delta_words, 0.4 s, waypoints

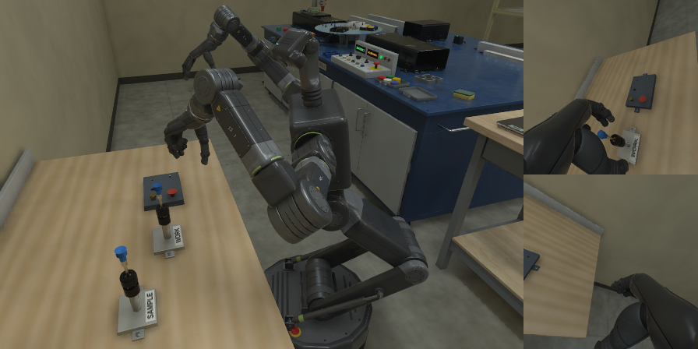R -227 371 1321, 0 100 0, -100 0 6, 96, tips 15 -12 123, 21 106 124, 4 106 125, -13 107 122, -28 104 102. L -179 413 775, -1 100 0, 87 1 -49, 63, tips 15 -8 125, 23 -86 126, 7 -86 125, -10 -40 66, -22 -39 59. Camera 1525, -1 52 86, 100 1 0

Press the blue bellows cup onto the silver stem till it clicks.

done
